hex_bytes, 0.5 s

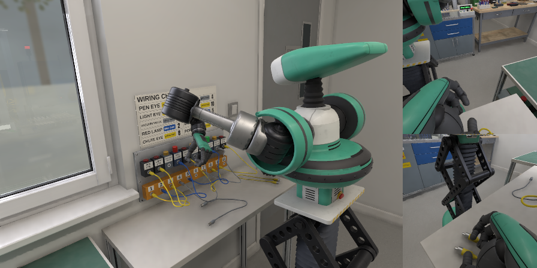R 397 629 1320, 50 84 -19, -36 0 -93, 11, tips 17 28 106, 17 66 108, 7 43 74, -10 40 66, -21 39 60. L -56 387 929, -45 84 -29, -65 -9 75, 13, tips 18 -27 106, 17 -67 107, 7 -43 74, -10 -40 66, -21 -39 59. Base. Camera 666, -1 27 96, 100 5 0

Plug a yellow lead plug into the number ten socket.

7D77F28467DA7EE811E13800800800800800800800800800800800800800800800800800800800800800DDC800800800800800800800800800800800800800800800800800800
